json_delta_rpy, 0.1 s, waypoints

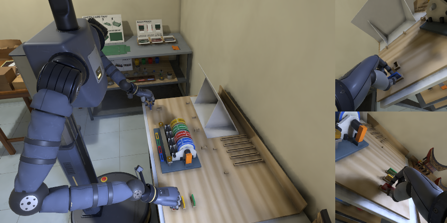R 400 -326 43, 22 3 -98, 97 13 22, 0, tips 15 37 123, 16 58 124, 6 44 72, -10 40 64, -21 39 58. L 299 361 45, 22 3 -98, -97 -13 -22, 0, tips 16 -35 123, 16 -58 124, 6 -44 74, -9 -40 66, -21 -39 59. Base. Camera 358 -786 891, 4 78 -62, 100 -5 -1

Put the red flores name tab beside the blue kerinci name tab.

{"right": {"position": {"x": 0.3, "y": -0.5, "z": 0.0}, "rotation": {"roll": 0.1, "pitch": 0.9, "yaw": 0.0}, "thumb": {"thumb_x": 0.0, "thumb_y": 1.1, "thumb_z": 0.3}, "index": {"index_x": -0.1, "index_y": 0.0, "index_z": -0.2}, "middle": {"middle_x": -0.1, "middle_y": 0.0, "middle_z": -0.1}, "ring": {"ring_x": 0.0, "ring_y": 0.1, "ring_z": -0.2}, "little": {"little_x": -0.1, "little_y": 0.5, "little_z": 0.4}}, "left": {"position": {"x": 0.2, "y": -0.1, "z": 0.1}, "rotation": {"roll": 0.1, "pitch": 0.8, "yaw": 0.0}, "thumb": {"thumb_x": 1.0, "thumb_y": -9.7, "thumb_z": -3.4}, "index": {"index_x": 2.1, "index_y": 9.8, "index_z": -3.4}, "middle": {"middle_x": 0.0, "middle_y": 0.4, "middle_z": -3.3}, "ring": {"ring_x": -0.3, "ring_y": 0.0, "ring_z": -2.6}, "little": {"little_x": 0.5, "little_y": 0.0, "little_z": -2.9}}}
